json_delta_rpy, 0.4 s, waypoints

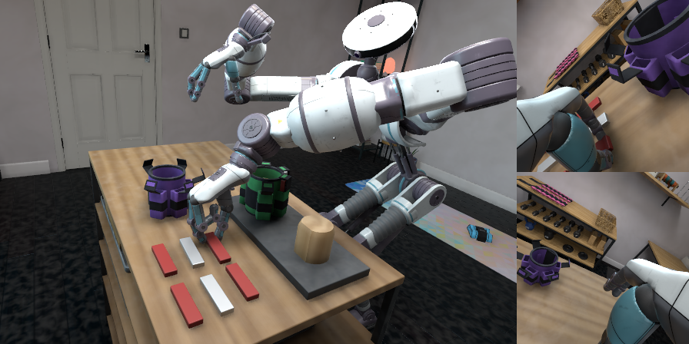R 732 19 259, 0 0 -100, 100 0 0, 119, tips 21 -13 152, 30 130 154, 6 130 155. L 824 414 21, -3 17 -98, -98 -20 0, 6, tips 22 -41 153, 23 -78 154, 9 -56 78. Camera 980 1054 463, -34 -86 -39, -94 33 10

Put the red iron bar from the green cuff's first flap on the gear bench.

{"right": {"position": {"x": 0.0, "y": 0.1, "z": -0.1}}, "left": {"position": {"x": 0.0, "y": 0.0, "z": -1.0}, "rotation": {"roll": -0.1, "pitch": 0.1, "yaw": 0.0}, "grip": 0.07, "thumb": {"thumb_x": 0.0, "thumb_y": 1.2, "thumb_z": 0.0}, "index": {"index_x": 0.0, "index_y": -1.0, "index_z": 0.0}, "middle": {"middle_x": 0.0, "middle_y": 0.0, "middle_z": -0.1}}}
